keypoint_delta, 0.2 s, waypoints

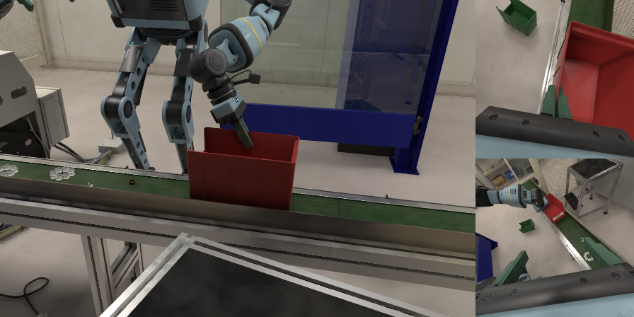R -475 86 1061, 71 60 -37, -54 12 -83, 110. L 33 389 877, 48 87 -14, -20 -4 -98, 3. Camera 912, 1 44 90, 100 -2 0

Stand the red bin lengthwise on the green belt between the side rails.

R500500500 L498503492501500505499500496
